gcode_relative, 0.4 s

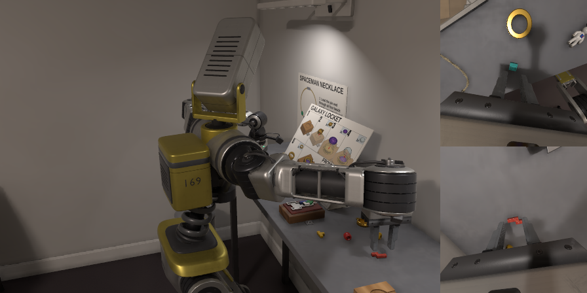R 383 -285 43, 0 0 -100, -97 26 0, 36. L 295 301 43, 0 -1 -100, -68 -73 0, 26. Base. Camera -283 -956 636, 30 89 -33, 94 -33 -4

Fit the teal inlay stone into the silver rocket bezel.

T2 G91 G1 X1.0 Y0.6 Z-3.8 A0.0 B0.0 C-0.4 S26.5
